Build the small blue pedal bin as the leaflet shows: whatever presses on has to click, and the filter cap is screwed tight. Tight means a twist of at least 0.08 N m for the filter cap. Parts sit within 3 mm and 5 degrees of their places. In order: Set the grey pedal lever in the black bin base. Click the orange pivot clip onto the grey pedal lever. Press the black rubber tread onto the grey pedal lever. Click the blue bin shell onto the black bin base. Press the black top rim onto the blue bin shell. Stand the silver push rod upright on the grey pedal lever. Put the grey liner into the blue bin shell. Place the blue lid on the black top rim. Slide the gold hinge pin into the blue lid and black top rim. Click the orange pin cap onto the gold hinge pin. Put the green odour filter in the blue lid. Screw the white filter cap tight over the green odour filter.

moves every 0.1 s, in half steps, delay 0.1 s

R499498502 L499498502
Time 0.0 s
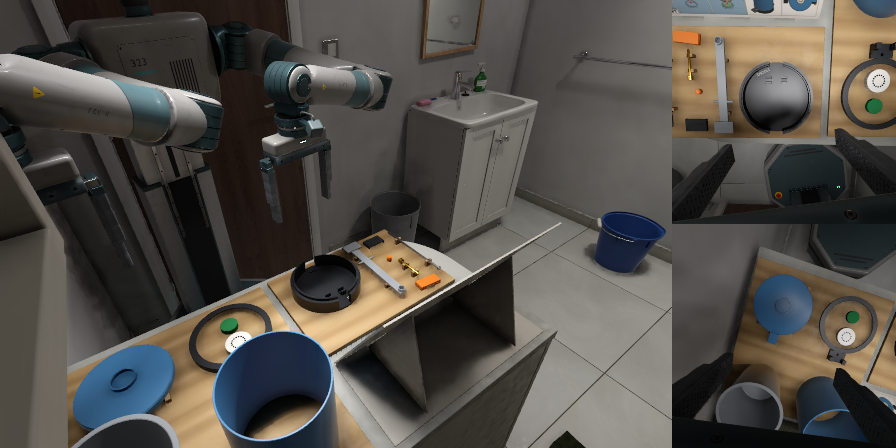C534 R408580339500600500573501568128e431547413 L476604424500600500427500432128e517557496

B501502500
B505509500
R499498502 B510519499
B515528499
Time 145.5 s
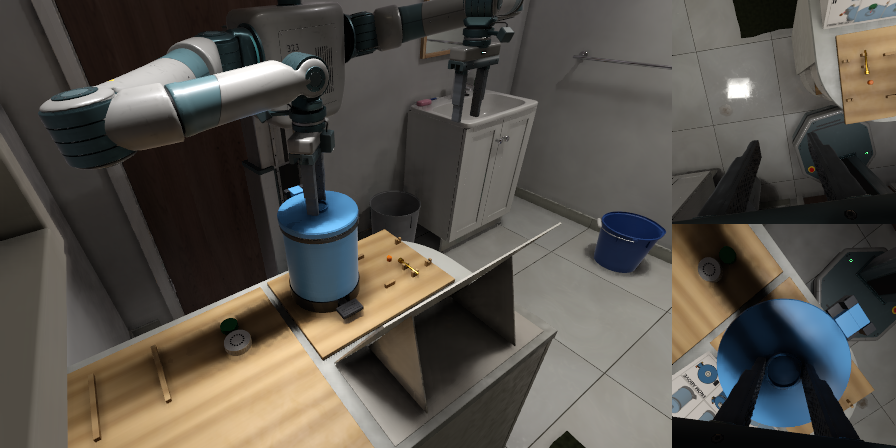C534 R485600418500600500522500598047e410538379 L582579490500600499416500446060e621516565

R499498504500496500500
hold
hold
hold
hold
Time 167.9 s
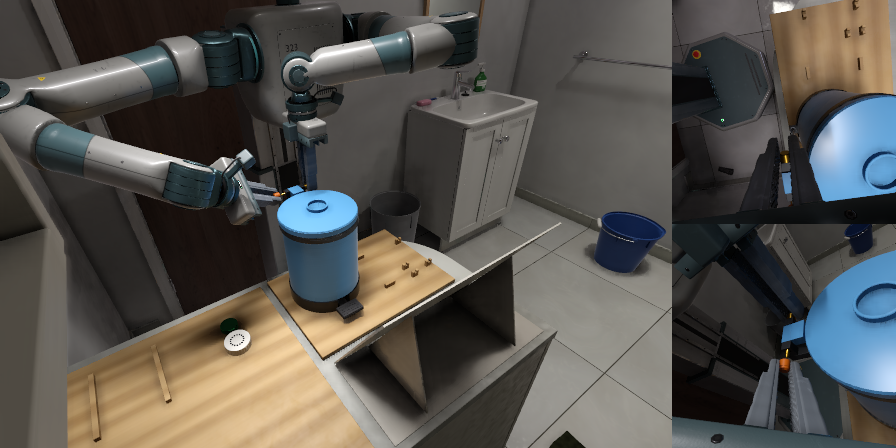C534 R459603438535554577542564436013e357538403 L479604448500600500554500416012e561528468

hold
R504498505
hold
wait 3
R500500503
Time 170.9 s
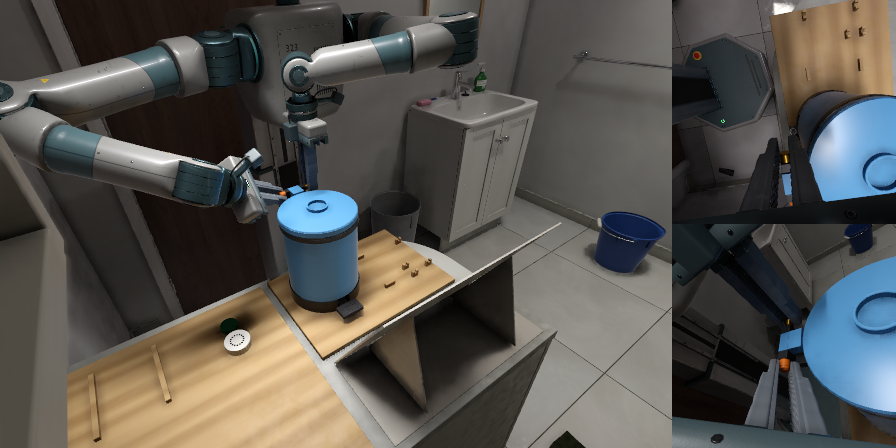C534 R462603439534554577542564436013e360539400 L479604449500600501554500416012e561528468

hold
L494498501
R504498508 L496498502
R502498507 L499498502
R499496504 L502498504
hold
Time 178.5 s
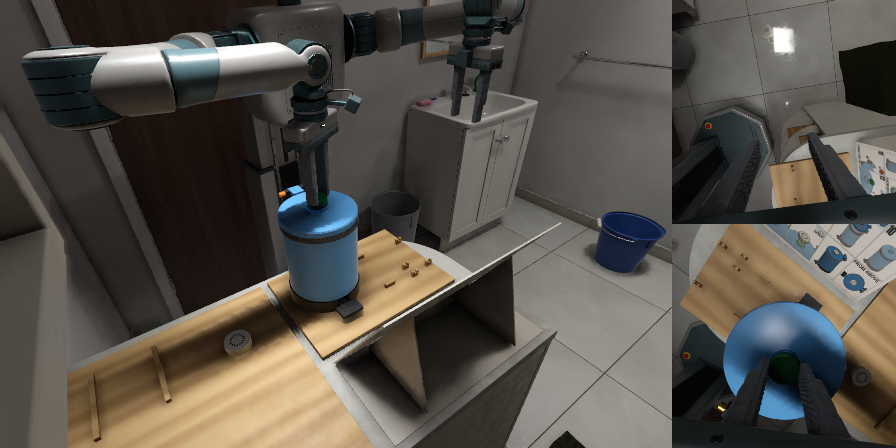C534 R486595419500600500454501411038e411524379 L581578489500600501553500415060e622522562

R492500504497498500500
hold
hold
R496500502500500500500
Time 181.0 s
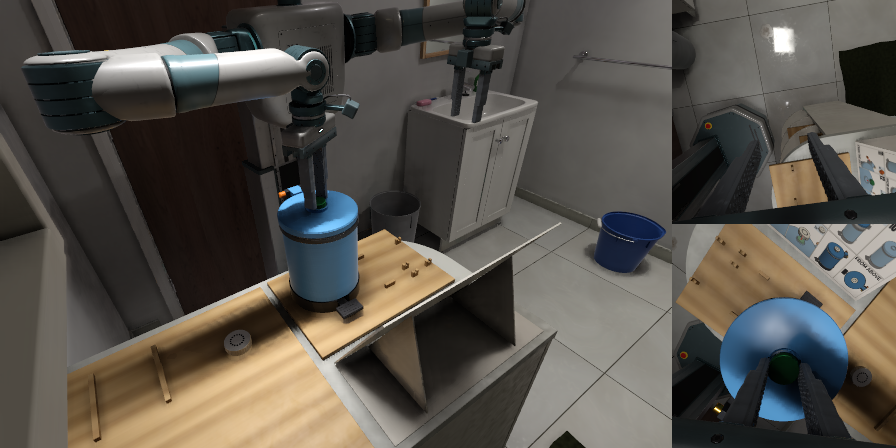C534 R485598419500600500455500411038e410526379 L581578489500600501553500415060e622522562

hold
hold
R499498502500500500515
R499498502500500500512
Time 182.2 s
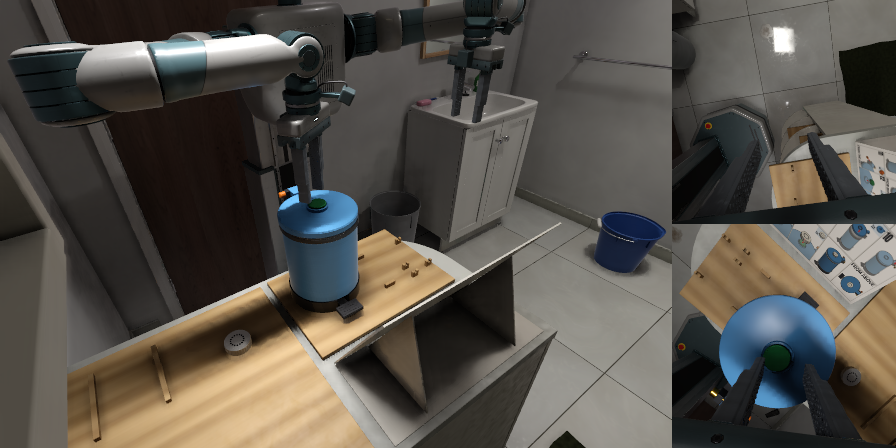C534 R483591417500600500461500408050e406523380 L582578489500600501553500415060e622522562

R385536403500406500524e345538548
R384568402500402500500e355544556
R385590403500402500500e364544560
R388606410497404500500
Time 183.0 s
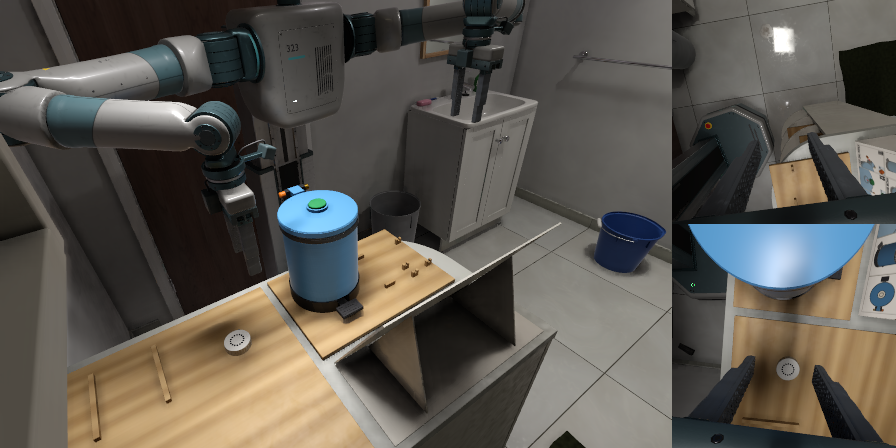C534 R449614387501600501558501419074e366534396 L581578489500600500553500415060e622522562

R446650439497446500500
R465642456497464500500
R482622474
R493582490498490499500
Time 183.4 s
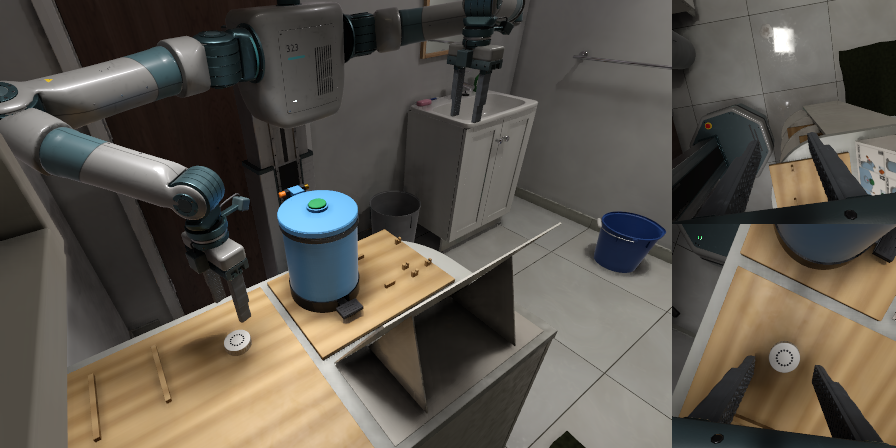C534 R440637378500600501578501437074e363539398 L581578489500600501553500415060e622522562

hold
R499516502
hold
hold
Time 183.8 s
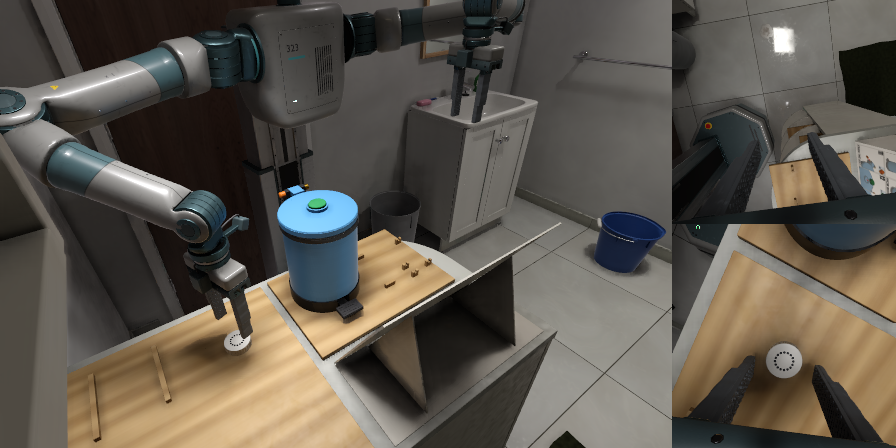C534 R440645377501600501580500440074e365541397 L581578489500600501553500415060e622522562

hold
R502498501
hold
R503498502
R503496502
hold
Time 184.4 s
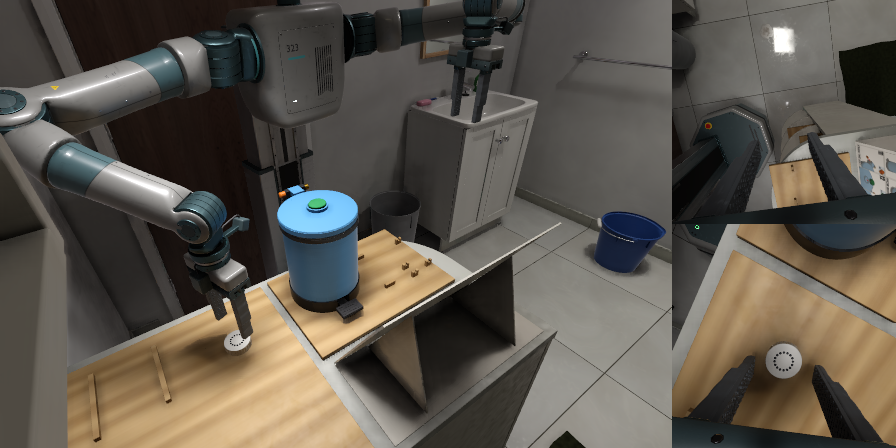C534 R440645377501600500580500440074e365541397 L581578489500600501553500415060e622522562

hold
R502498501
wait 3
R499526502499500502500
R497552500e524512485
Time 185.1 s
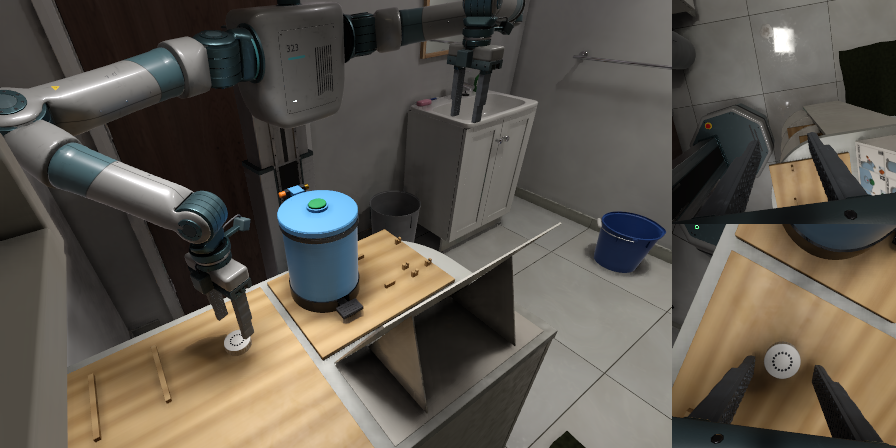C534 R441645377501600500580500440074e365541397 L581578489500600501553500415060e622522562

R494568501e528516483
R496566499
R496550502
R498532503
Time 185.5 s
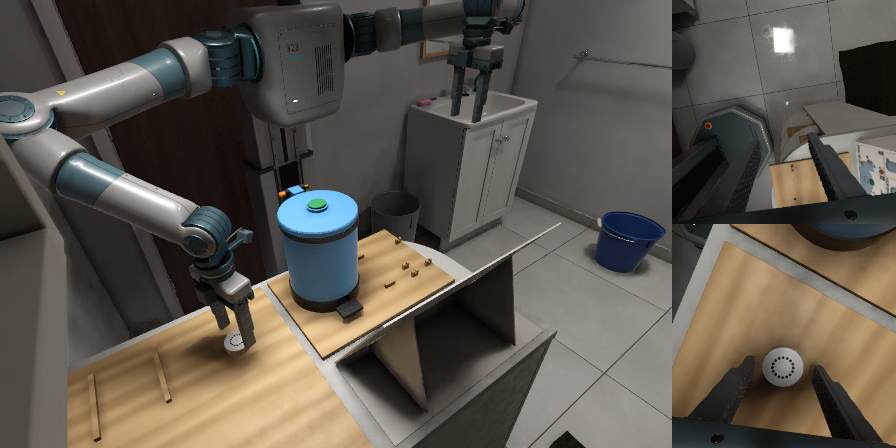C534 R440653376500600500580500440074e368543395 L581578489500600501553500415060e622522562

R499516502
R500506500500500500460
R498502499500500500460
R499500502500500500460
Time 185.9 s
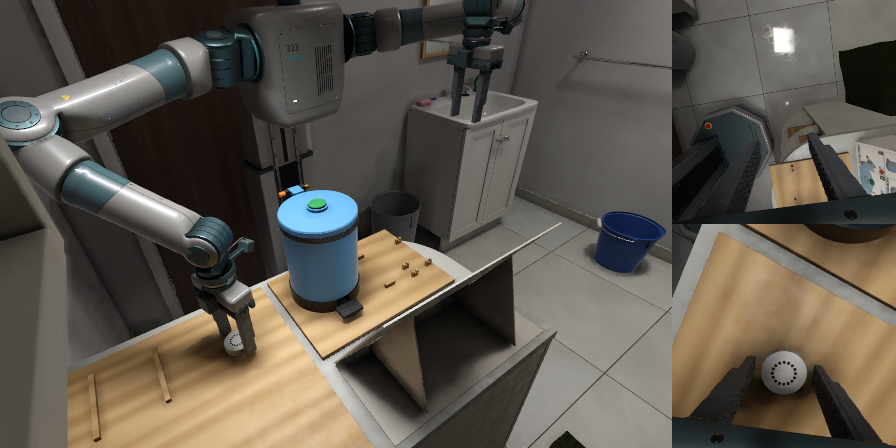C534 R440658376500600500580500440059e370545394 L581578489500600501553500415060e622522562

R499500502500500500490
R499494502500500500490
R499462502500500500490
R499420502
R496368502
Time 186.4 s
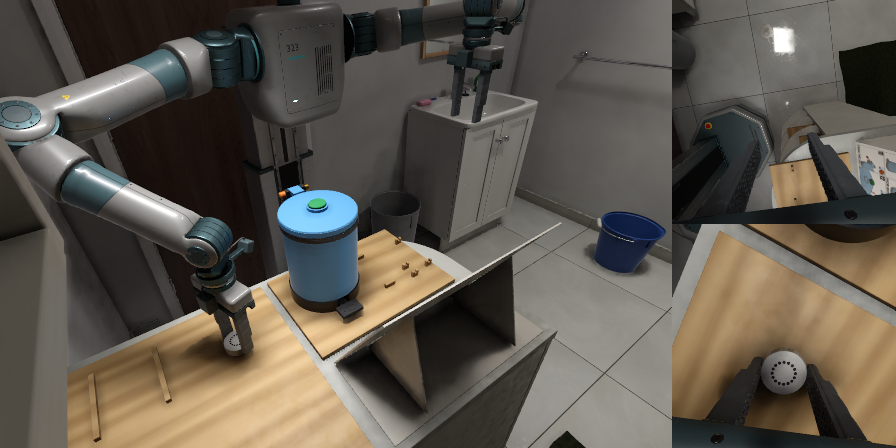C534 R440657376500600500580500440055e369545394 L581578489500600501553500415060e622522562

R495332504500498500500
R504312518500486500500
R520310533500470500500
R543322553500444503500
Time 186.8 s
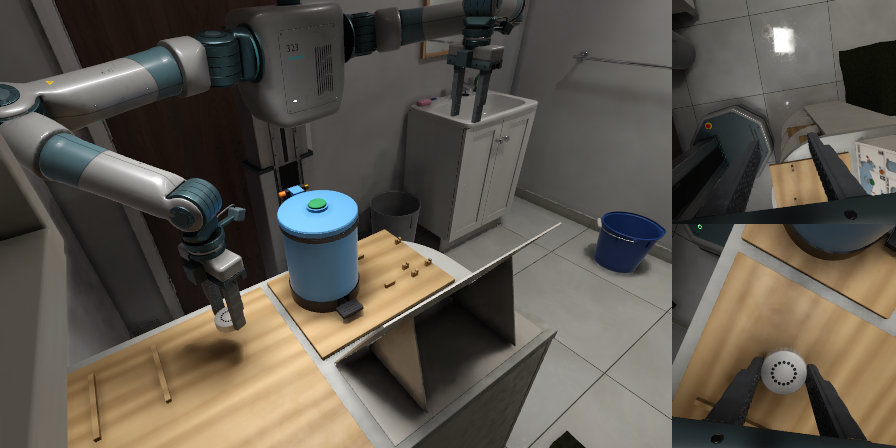C534 R439635376501600500581499441055e362539399 L581578489500600501553500415060e622522562

R565338567500424503500e534466475 Le500502497
R584358581500404503500
R598376592502394501500
R605396600502384501500
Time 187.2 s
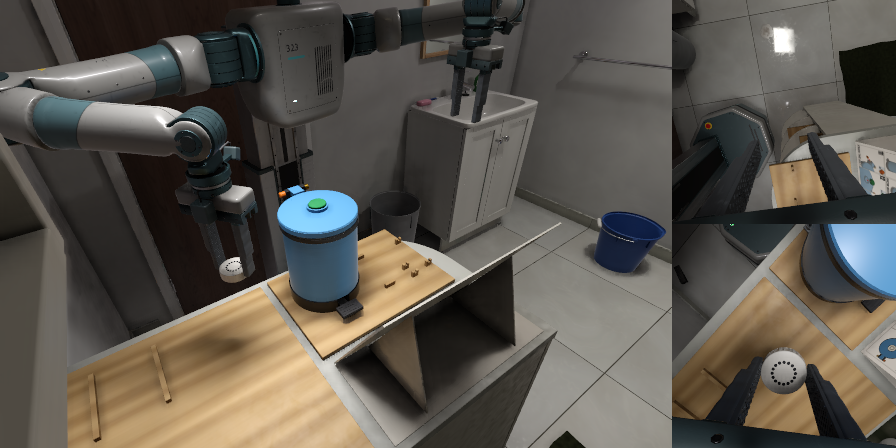C534 R448610385500600499596499471055e363534397 L581578489500600501553500415060e622522562

R608412602502380501500
R611428605502376501500e635460434
R616442605502376501500e653456438
R615462607502378501500
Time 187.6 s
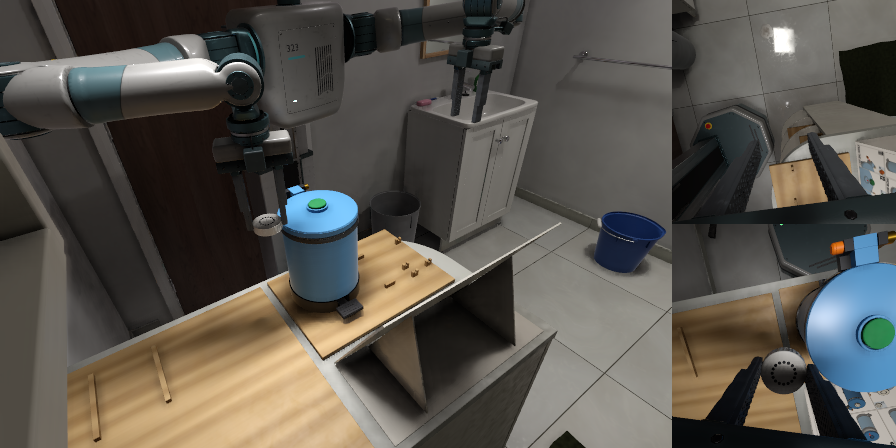C534 R464595399500600500595500532055e380529388 L581578489500600501553500415060e622522562

R607482601500386500500
R582510584500410500500
R556532562501436498500
R529532537501464498500
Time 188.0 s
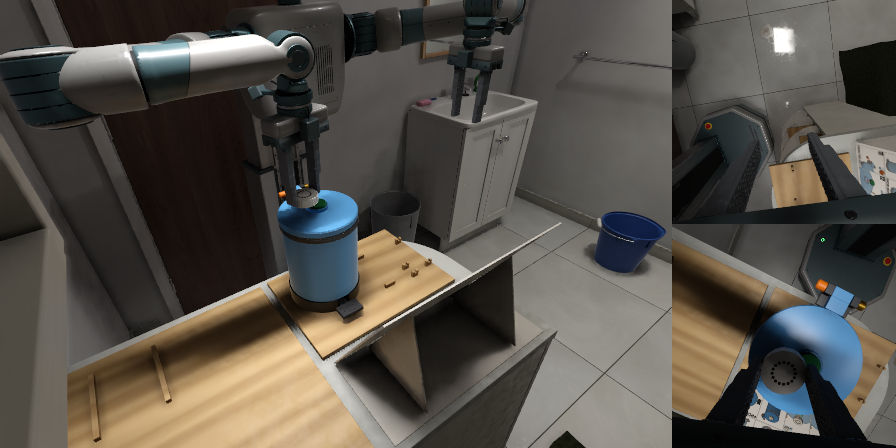C534 R479591413499600499564501577055e403524380 L582578489500600501553500415060e622522562

R511522518501482498500
hold
hold
hold
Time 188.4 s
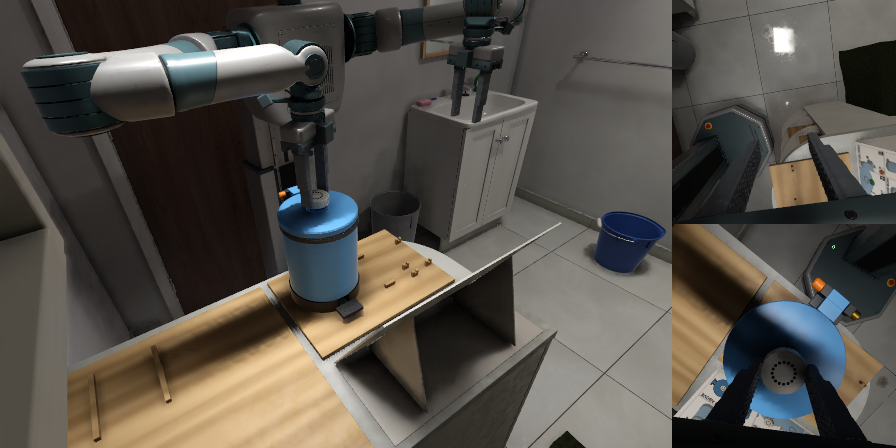C534 R484595419500600500546500589055e410526379 L581578489500600501553500415060e622522562

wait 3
R496498502
hold
R496498502
hold
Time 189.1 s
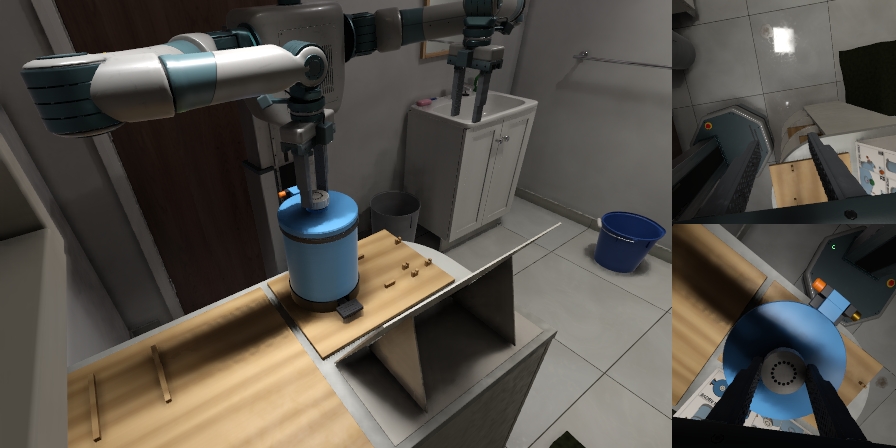C534 R484595419500600500546500589055e410526379 L581578489500600501553500415060e622522562

hold
R499502502
R502506501
R502510501
R502512501
R500514503
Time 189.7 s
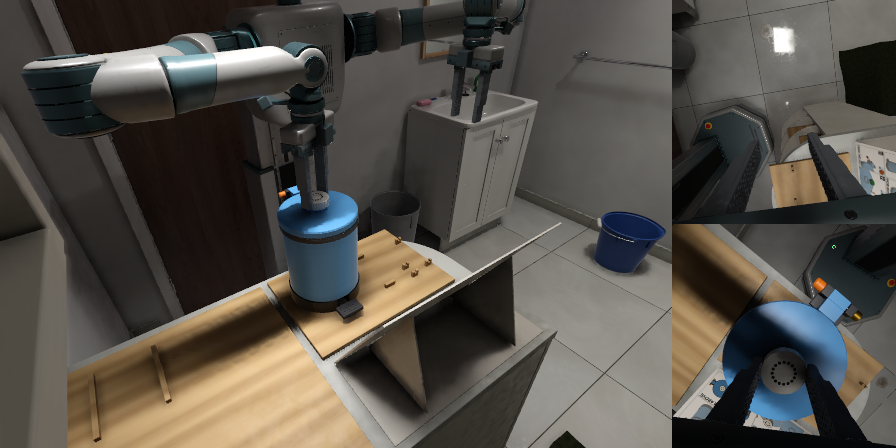C534 R484596419500600500546500589055e410527379 L581578489500600501553500415060e622522562

R500512503498500499500
hold
R499498502500500500500
hold
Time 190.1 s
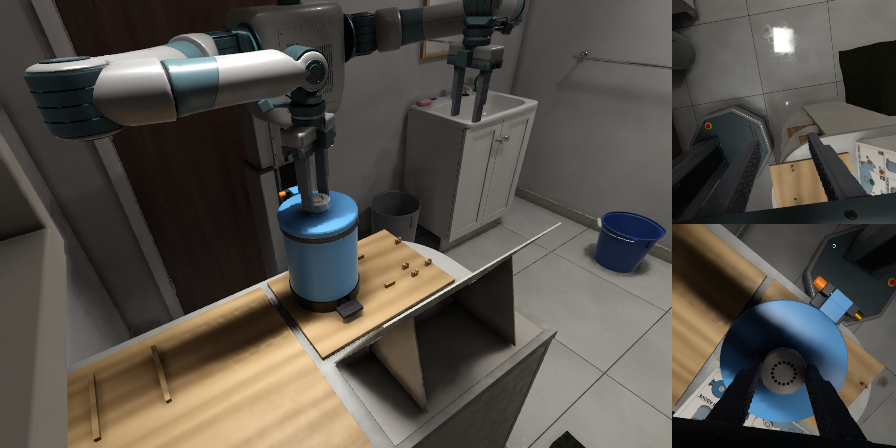C534 R485597419500600500546500589055e410528379 L581578489500600500553500415060e622522562

hold
hold
hold
hold
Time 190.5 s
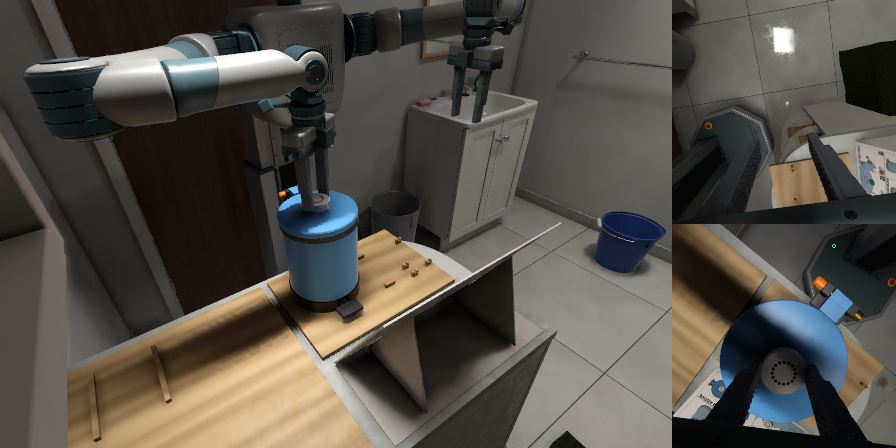C534 R485597419500600500546500589055e410528379 L581578489500600501553500415060e622522562

hold
hold
hold
hold
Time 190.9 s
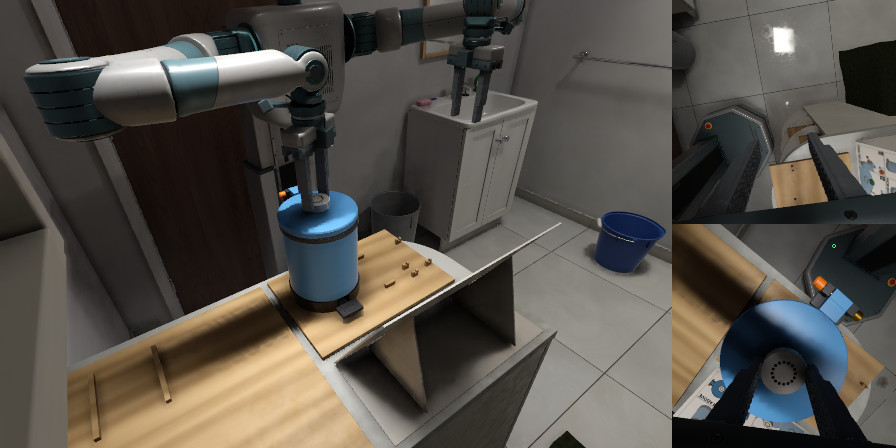C534 R485597419500600500546500589055e410528379 L581578489500600501553500415060e622522562

hold
hold
hold
hold
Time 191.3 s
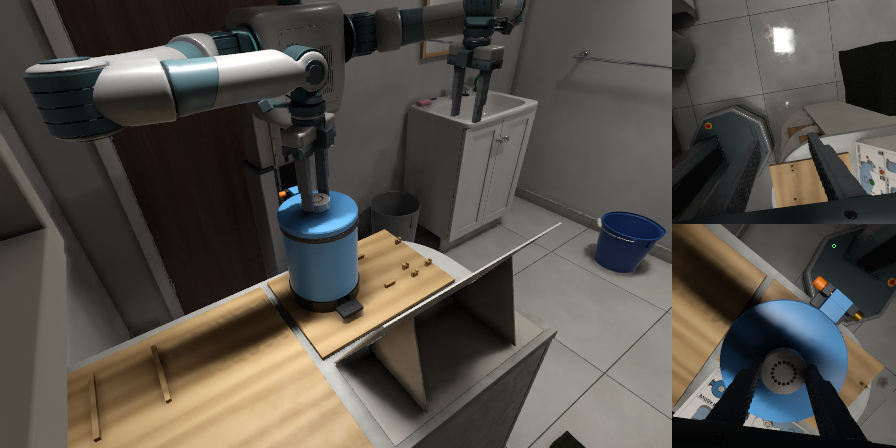C534 R485597419500600500546500589055e410528379 L581578489500600501553500415060e622522562

hold
R499500502500504500500
R499500502500528500500
R499502502500560500500
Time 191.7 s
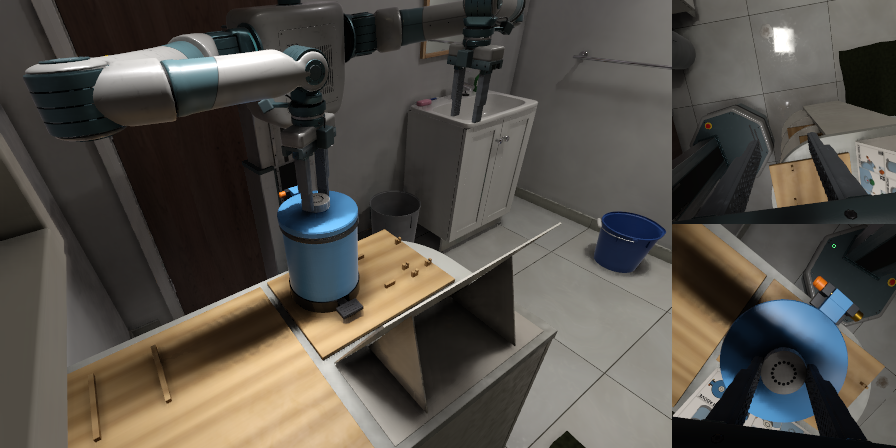C534 R485597419500600500546500589055e410528379 L581578489500600501553500415060e622522562

R499502502500586500500
R499502502500600500500
R499502502500604500500
R499502502500606500500
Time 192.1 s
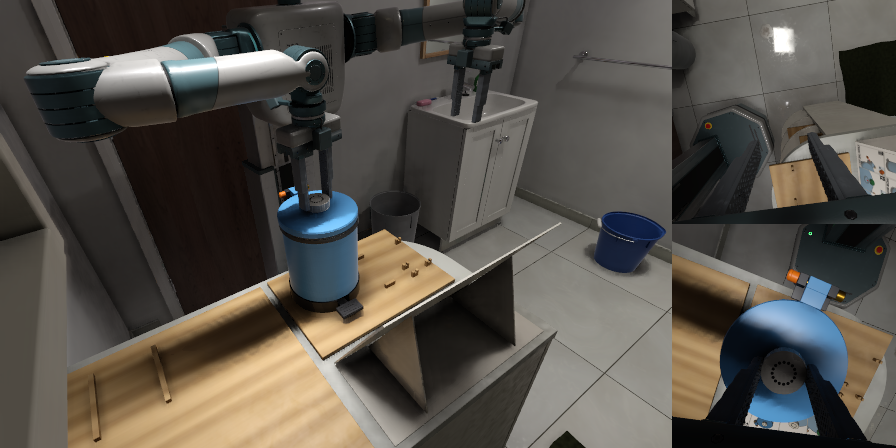C534 R485597419500600500574500567055e410528379 L581578489500600500553500415060e622522562

R499502502500608500500
R499502502500608500500
R499500502500608500500
R499502502500608500500
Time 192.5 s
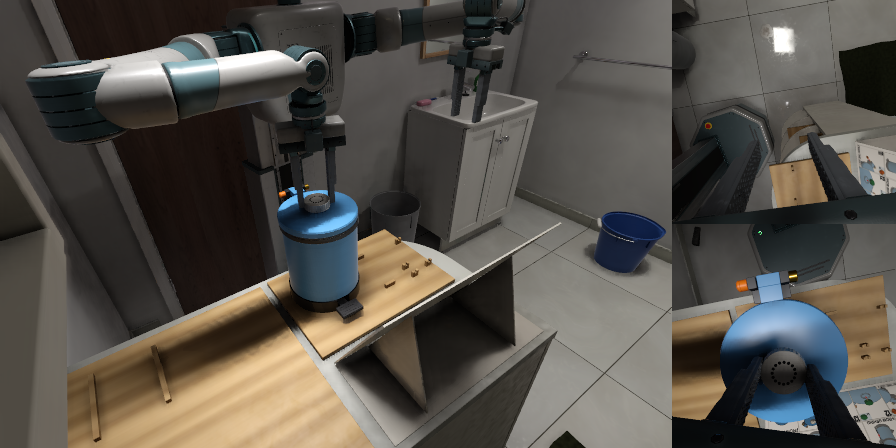C534 R485597419500600500599500517055e410529379 L581578489500600501553500415060e622522562

R499502502500608500500
R499502502500608500500
R499500502500608500500
R497500500500608500500
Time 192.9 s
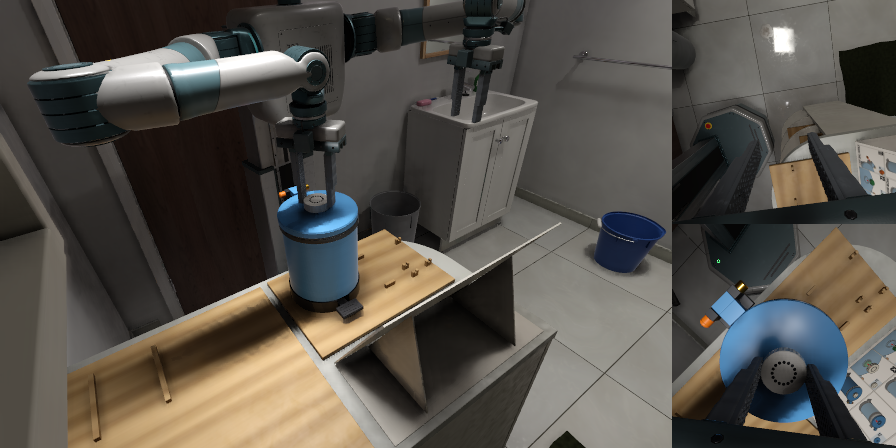C534 R485598419500600500592500461055e410530379 L581578489500600501553500415060e622522562

R497502500500608500500
R497502500498608499500
R499500502498608499500
R497500500500608500500
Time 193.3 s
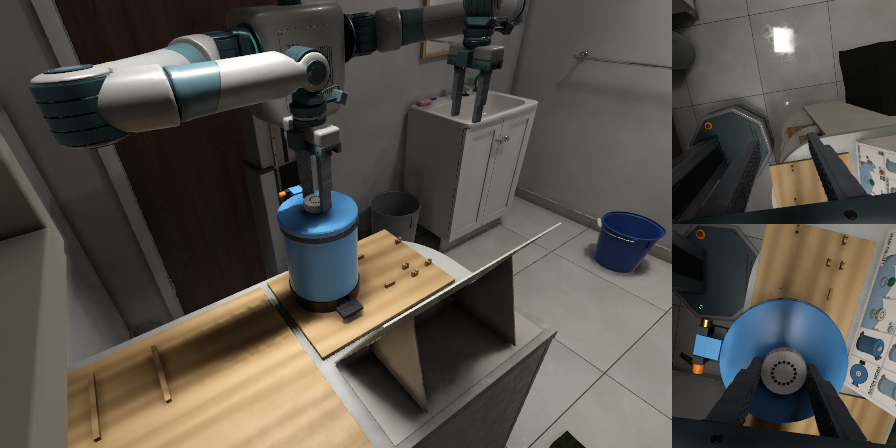C534 R485598419500600500556500417055e410530379 L582578489500600501553500415060e622522562

R499502502500608500500
R499502502500606500500
R499500502500606500500
R497500500500606500500
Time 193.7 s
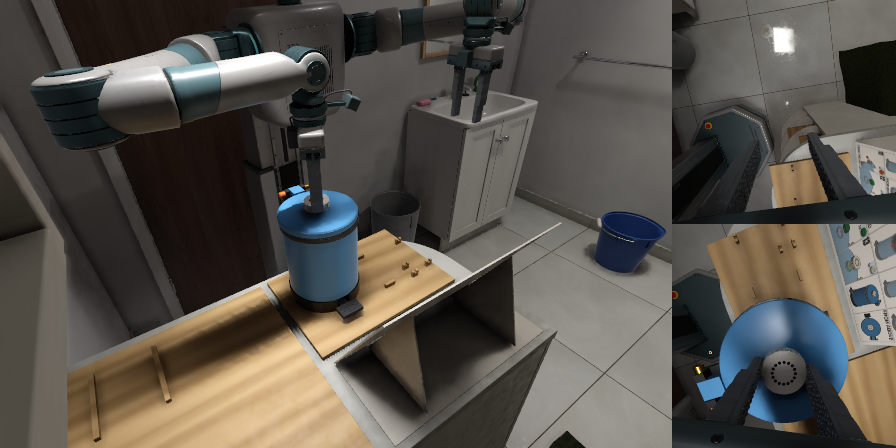C534 R485598419500600500502500400055e410531379 L581578489500600501553500415060e622522562

R497502500498608499500
R496502502498608499500
R496500502500608500500
R496500502500608500500
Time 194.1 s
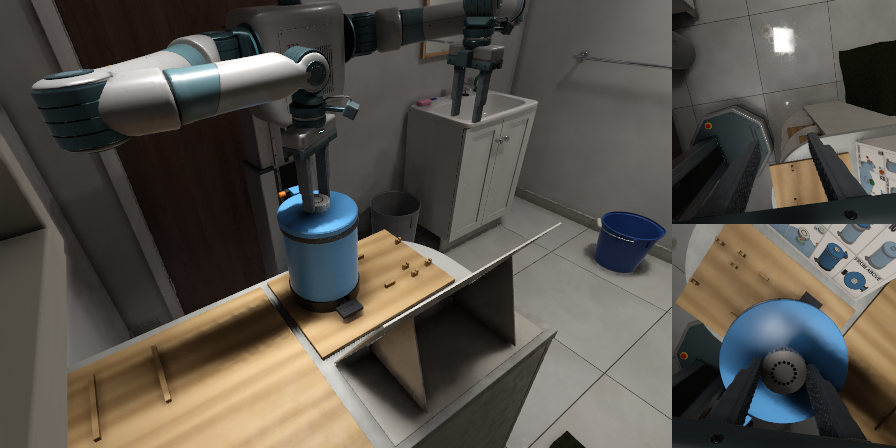C534 R485598418500600500448500414055e410532379 L581578489500600501553500415060e622522562

R498500503500606500500
R498502503500606500500
R498500503500606500500
R498500503500608500500
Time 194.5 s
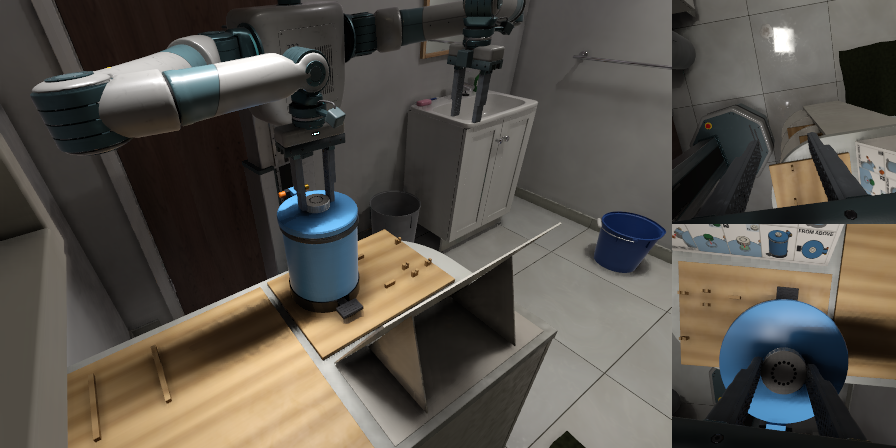C534 R485598418500600500410500456055e410533379 L581578489500600501553500415060e622522562

R498502503500608500500
R499500502500608500500
R498500503500608500500
R498502503500608500500
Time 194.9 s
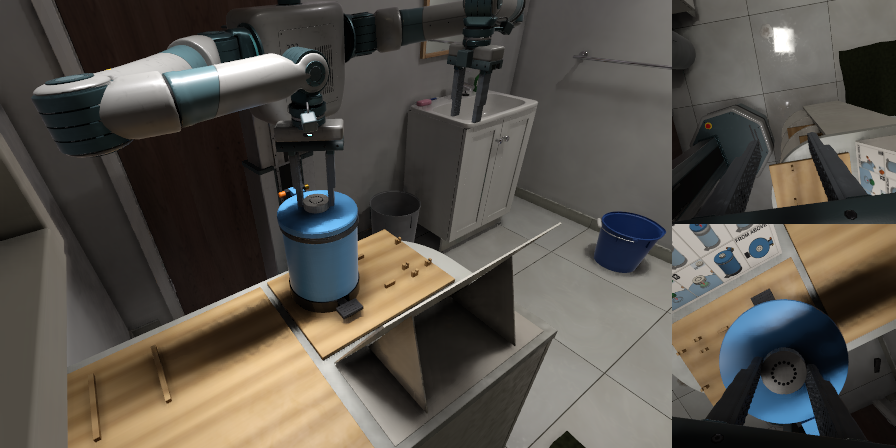C534 R485598418500600500400500504055e410533379 L581578489500600501553500415060e622522562

R498500503500600500500
R499500502500572500500
hold
hold
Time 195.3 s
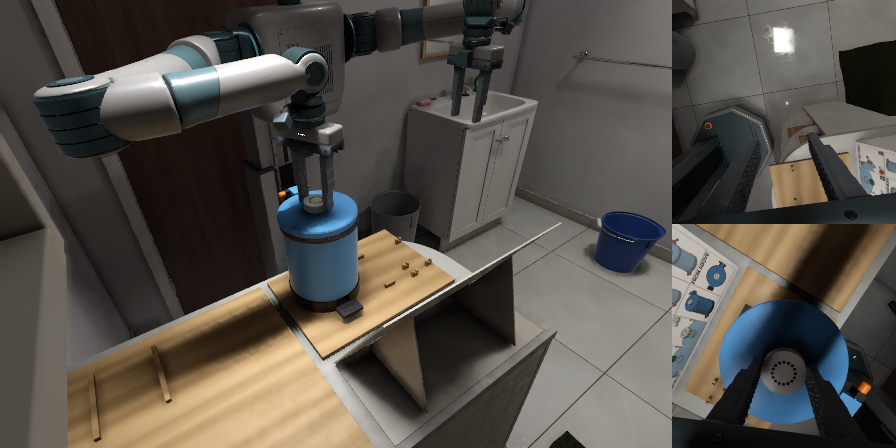C534 R484598418500600500420500560055e410534379 L581578489500600501553500415060e622522562

hold
hold
hold
hold
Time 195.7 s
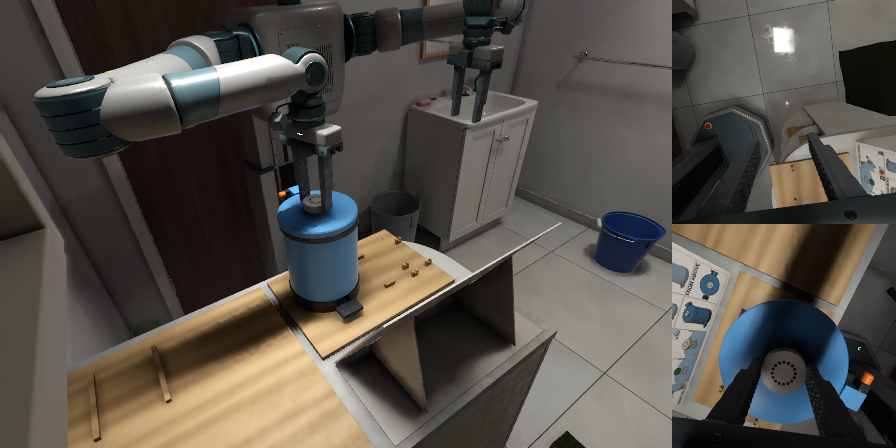C534 R484598418500600500425500566055e410534379 L581578489500600501553500415060e622522562

R500500503498500499514
R500500503498500499511
hold
hold
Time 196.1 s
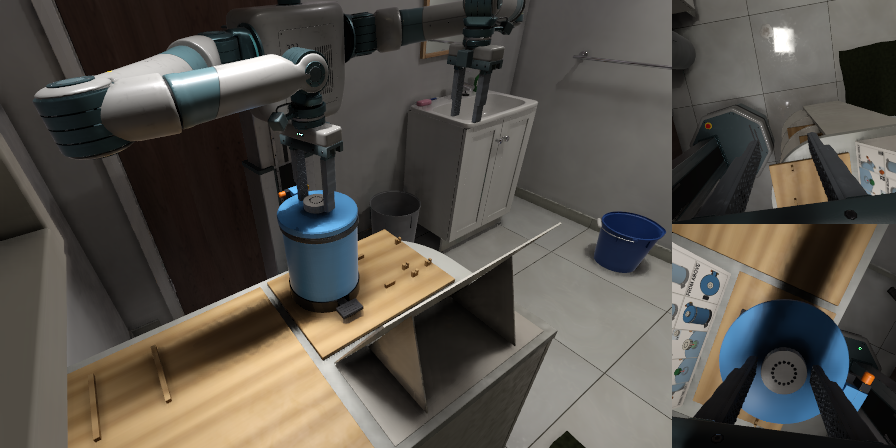C534 R485598418500600499425501566066e410534379 L581578489500600501553500415060e622522562

R499498502500492500500
R499498502500456500500
R499498502501412498500e499496502
R499498502500376500500
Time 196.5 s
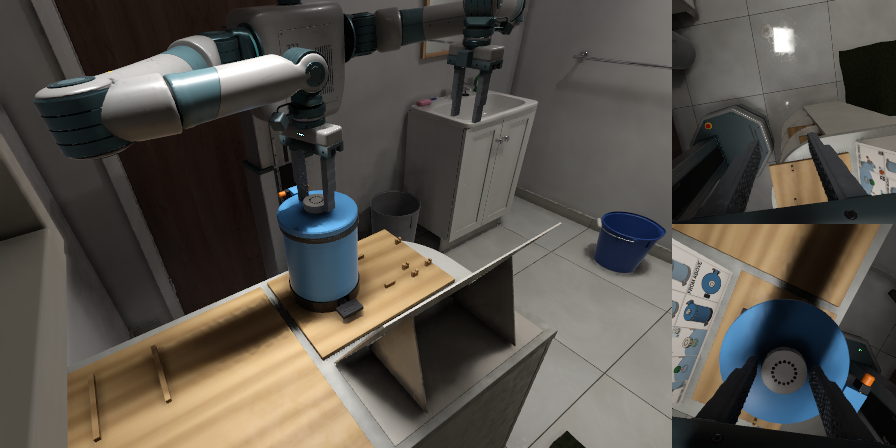C534 R485598419500600499421501562066e410534379 L581578489500600501553500415060e622522562

R499498502500358500500
R499498502500350500500
R500498503500348500500e501500498
R500500503500348500500
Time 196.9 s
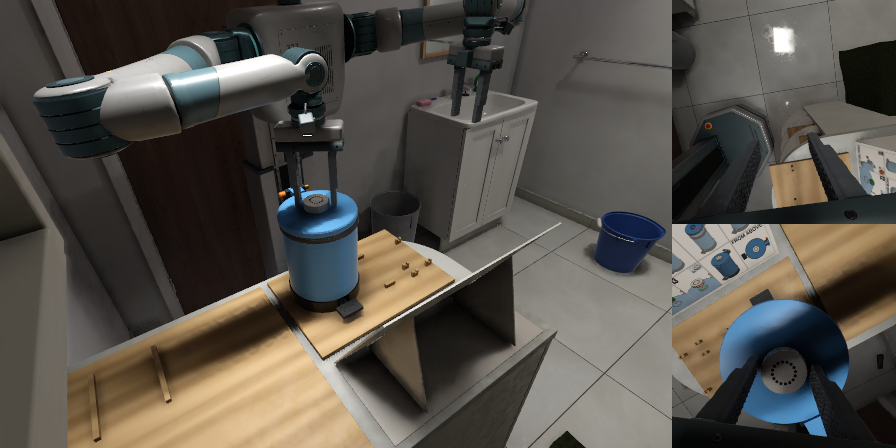C534 R485598419501600500400501508066e410534379 L581578489500600501553500415060e622522562

R500500503498348499500
R499500502498348499500
R499498502498348499500e500502500
R499498502500348500500
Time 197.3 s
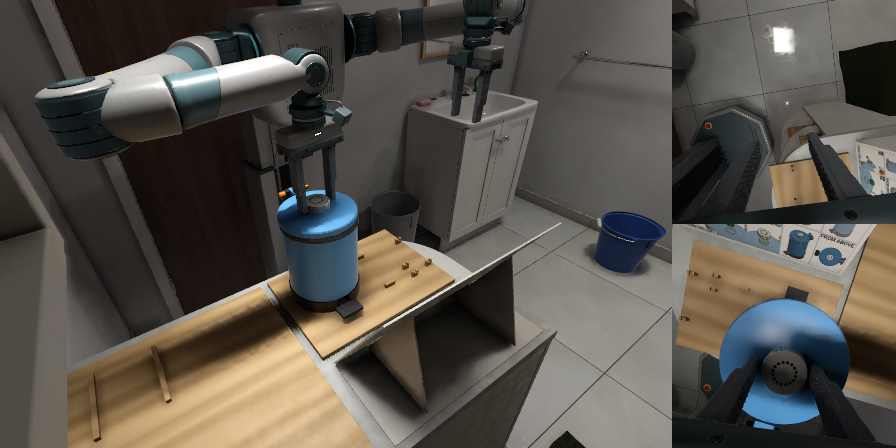C534 R485598419501600500432500427066e410535379 L581578489500600501553500415060e622522562

R499498502500348500500
R500500503500348500500
R498500503498346499500e500502500
R498498503498346499500
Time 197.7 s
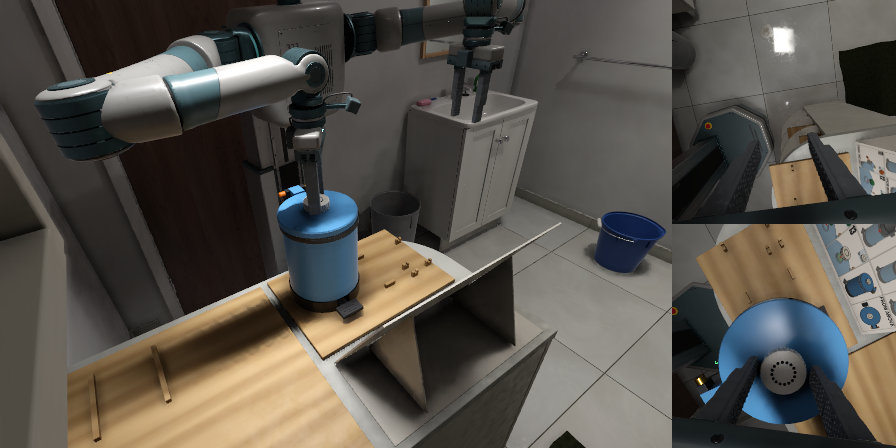C534 R485598419501600500496500400066e410535379 L581578489500600501553500415060e622522562

R498498503498346499500
R498498503500348500500e504500501
R498498503499348502500
R497498500499348502500
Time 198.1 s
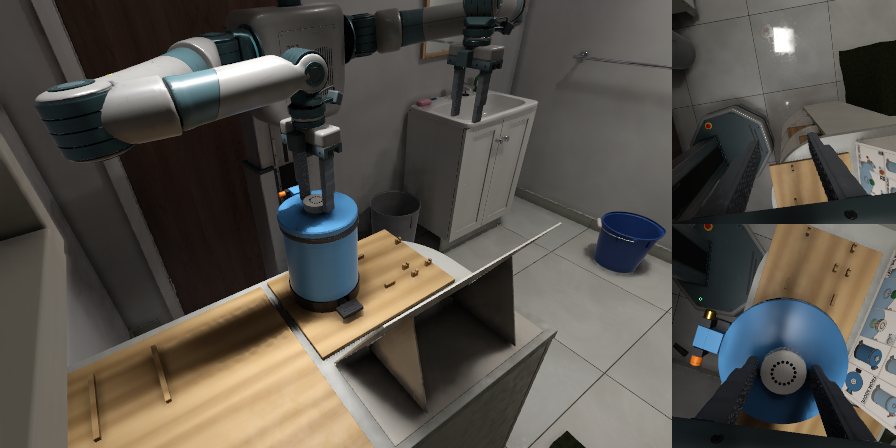C534 R485598419501600500570499428066e410535379 L581578489500600501553500415060e622523562

R497500500498348499500
R497498500498348499500e497502500
R497498500498348499500
R496498502498348499500
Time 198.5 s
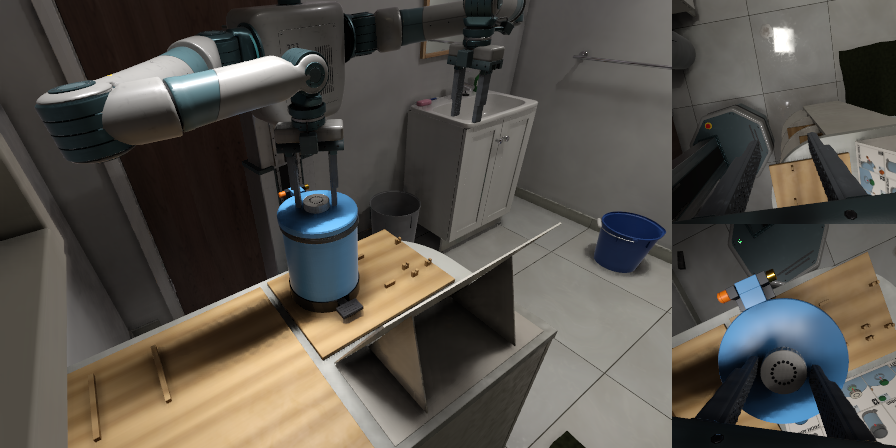C534 R485598419501600500599499511066e410536379 L582578489500600501553500415060e622522562

R498500503499348502500e504498498
R499500502499348502500
R499500502499346502500
R499498502498346499500
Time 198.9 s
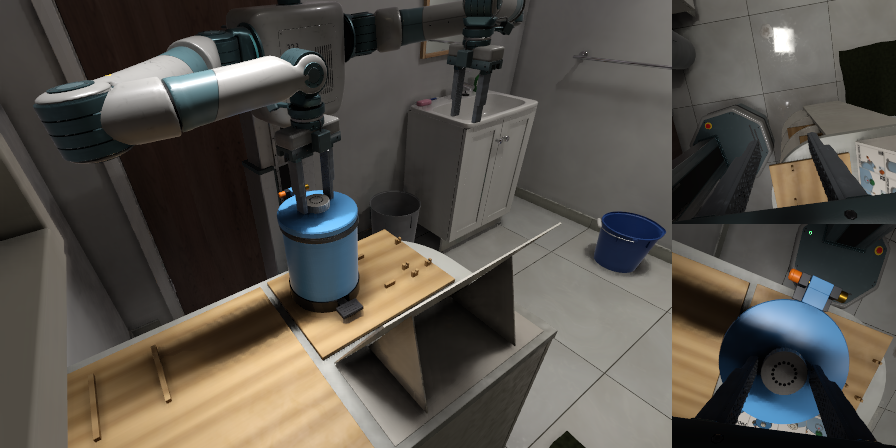C534 R484598419500600500561500579066e410536379 L581578489500600501553500415060e622522562

R499498502498354499500
R499498502498392499500e504500501
R499498502
R499498502500472500500
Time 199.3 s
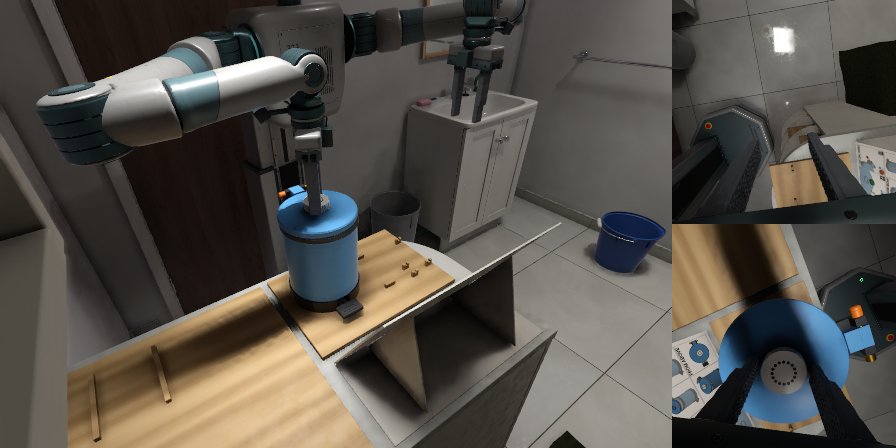C534 R485598419501600500490500599066e409536379 L581578489500600501553500415060e622522562

R499498502500490500460
R499498502500498500460
R499498502500500500460
R498498503500500500490
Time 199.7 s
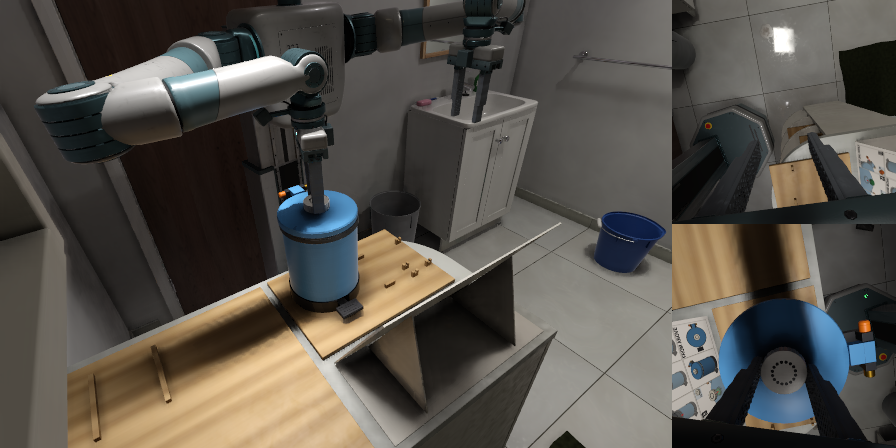C534 R485598419501600500478500597055e409536379 L581578489500600501553500415060e622522562

R498498503500500500490
R498498503500500500490
hold
R499498502
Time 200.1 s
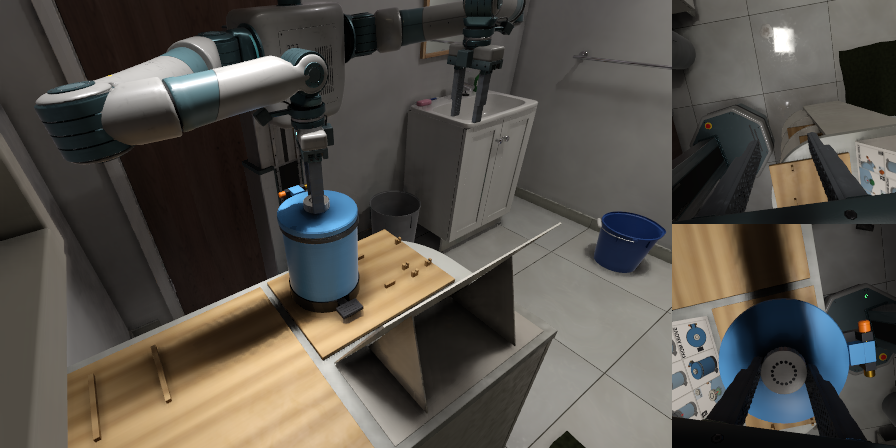C534 R485598419501600500478500597055e410536379 L581578489500600501553500415060e622522562

hold
hold
hold
hold
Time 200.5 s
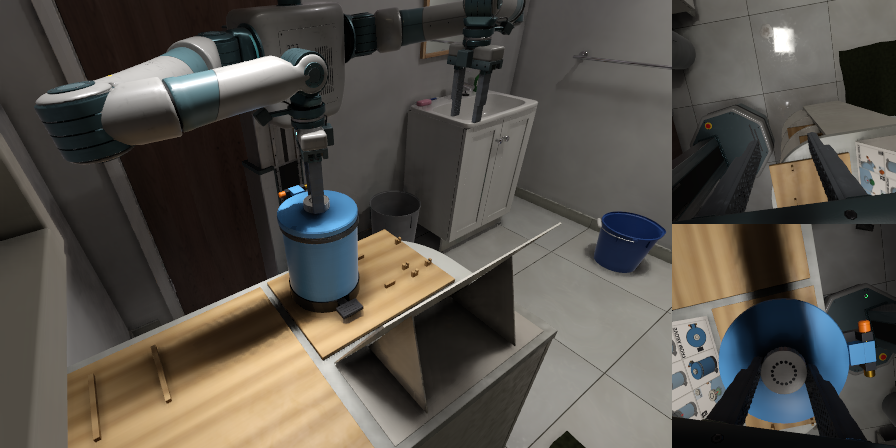C534 R485598419501600500478500597055e410536379 L581578489500600501553500415060e622522562

R499498502500518500500
R498500503500548500500
R498502503499578502500
R498502503499596502500
